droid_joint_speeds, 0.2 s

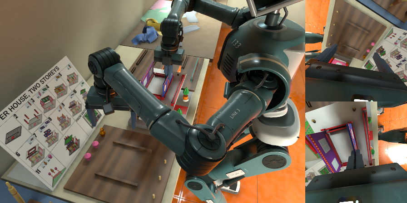R joints 102 10 -91 104 -78 89 4, 353 37 182, 0 0 -100, -100 1 0, 3. L joints 102 71 -84 98 -83 107 -49, 429 394 234, 0 0 -100, 98 21 0, 110. Torso joints 301. Base. Camera 170 835 749, 23 -72 -65, -95 -30 0

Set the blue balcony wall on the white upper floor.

[0.01, -0.01, 0.00, -0.01, 0.01, 0.01, 0.00, 0.85, 0.00, 0.00, 0.00, 0.00, 0.00, 0.00, 0.00, 0.00, 0.000, 0.000, 0.000, 0.00]
